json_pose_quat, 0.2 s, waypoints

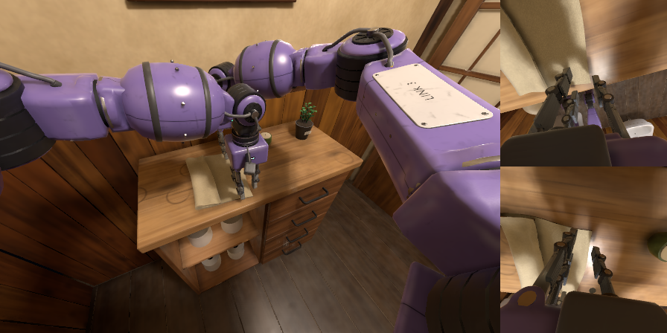R 702 -185 897, 1 0 -100, -9 -100 0, 36. L 512 -168 897, 0 0 -100, -9 -100 0, 36. Camera 196 -34 1293, 66 -30 -69, -42 -91 0
{"right": {"position": [0.702, -0.185, 0.897], "rotation": [0.000, -0.999, 0.046, -0.004], "gripper": 0.036}, "left": {"position": [0.512, -0.168, 0.897], "rotation": [0.002, 0.999, -0.044, 0.002], "gripper": 0.036}}

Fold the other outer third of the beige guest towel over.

{"right": {"position": [0.707, -0.191, 0.884], "rotation": [0.002, -0.999, 0.047, -0.001]}, "left": {"position": [0.518, -0.173, 0.883], "rotation": [0.000, 0.999, -0.048, -0.002]}}
